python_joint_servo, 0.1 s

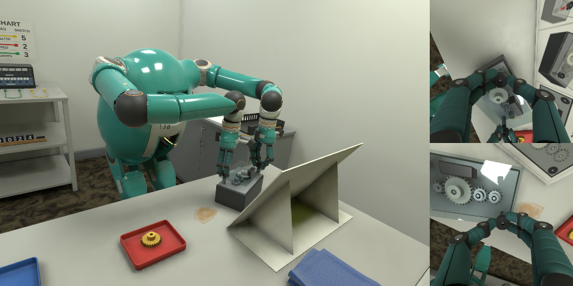R joints 95 43 -66 98 -97 93 -39, 485 -61 123, 0 -1 -100, 39 -92 1, 15, tips 0 -16 145, 12 15 146, -12 17 146. L joints 94 43 -64 87 -97 93 40, 532 87 121, -1 0 -100, 92 -39 -1, 15, tips 0 17 145, 12 -15 146, -12 -16 146. Torso joints 430. Base. Camera 936 -712 519, -58 74 -35, 76 64 9
right.servo_j([1.650, 0.752, -1.159, 1.706, -1.691, 1.627, -0.680])
right.gripper.move(0.015)
right.move_thumb(0.000, -0.016, 0.145)
right.move_index(0.012, 0.015, 0.146)
right.move_middle(-0.012, 0.017, 0.146)
left.servo_j([1.635, 0.754, -1.120, 1.523, -1.698, 1.628, 0.696])
left.gripper.move(0.015)
left.move_thumb(0.000, 0.017, 0.145)
left.move_index(0.012, -0.015, 0.146)
left.move_middle(-0.012, -0.016, 0.146)
torso.move(0.430)
base.move(0.000, 0.000, 0.000)

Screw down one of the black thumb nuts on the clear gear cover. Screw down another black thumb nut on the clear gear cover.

right.servo_j([1.637, 0.744, -1.137, 1.703, -1.698, 1.646, -0.176])
right.gripper.move(0.000)
right.move_thumb(0.000, -0.004, 0.140)
right.move_index(0.012, 0.006, 0.142)
right.move_middle(-0.012, 0.004, 0.142)
left.servo_j([1.647, 0.757, -1.136, 1.525, -1.679, 1.616, 0.187])
left.gripper.move(0.001)
left.move_thumb(0.000, 0.004, 0.140)
left.move_index(0.012, -0.007, 0.142)
left.move_middle(-0.012, -0.006, 0.142)
